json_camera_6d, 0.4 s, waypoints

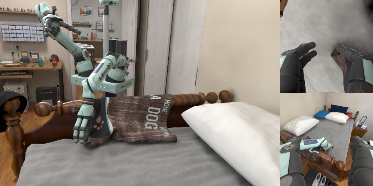R -431 -344 1175, 61 61 -50, -73 19 -66, 152, tips 0 -92 177, 15 91 178, -15 91 178. L -294 237 1085, -11 98 -14, 10 15 98, 65, tips 0 44 177, 15 -43 178, -15 -43 178. Camera 1526, 5 -95 -32
{"right": {"position": [-0.431, -0.344, 1.175], "rotation": [0.312, -0.766, -0.562, -0.725, 0.190, -0.662], "gripper": 0.152, "thumb": [0.000, -0.092, 0.177], "index": [0.015, 0.091, 0.178], "middle": [-0.015, 0.091, 0.178]}, "left": {"position": [-0.294, 0.237, 1.085], "rotation": [-0.989, -0.093, 0.118, 0.103, 0.151, 0.983], "gripper": 0.065, "thumb": [0.000, 0.044, 0.177], "index": [0.015, -0.043, 0.178], "middle": [-0.015, -0.043, 0.178]}}

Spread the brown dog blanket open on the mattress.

{"right": {"position": [-0.431, -0.344, 1.175], "rotation": [0.308, -0.766, -0.563, -0.733, 0.186, -0.654], "gripper": 0.152, "thumb": [0.000, -0.092, 0.177], "index": [0.015, 0.090, 0.178], "middle": [-0.015, 0.091, 0.178]}, "left": {"position": [-0.290, 0.246, 1.089], "rotation": [-0.989, -0.092, 0.116, 0.101, 0.150, 0.984], "gripper": 0.065, "thumb": [0.000, 0.044, 0.177], "index": [0.015, -0.043, 0.178], "middle": [-0.015, -0.043, 0.178]}}
